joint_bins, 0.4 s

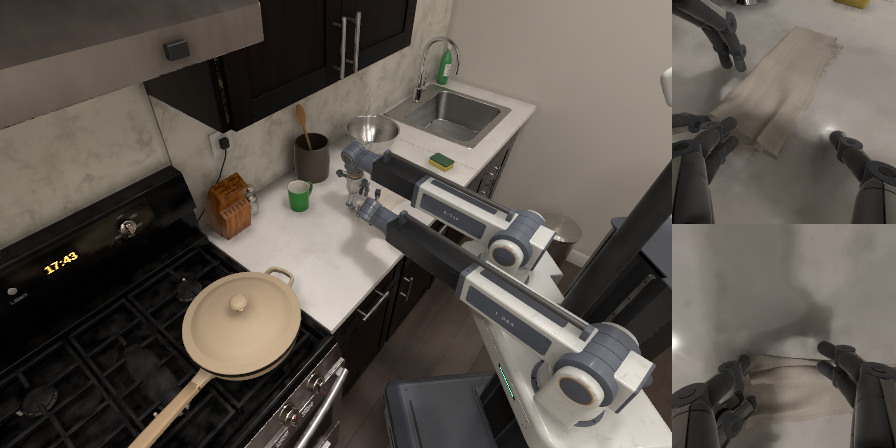R joints 48 90 141 -12 -89 79, 391 -629 26, -14 -16 -98, -59 -78 22, 72, tips 0 -45 145, 12 44 147, -12 44 147. L joints -57 85 231 41 -62 21, 334 -536 27, -27 -65 -71, -92 40 -1, 100, tips 0 59 145, 12 -58 147, -12 -58 147. Torso joints 665. Camera 610 447 952, -9 -71 -69, -99 11 2

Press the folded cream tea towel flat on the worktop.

128 128 128 128 128 128 149 128 127 129 128 128 128 128 128 128 127 127 123 128 129 128 203 128 128 128 128 128 128 128 128 128 128
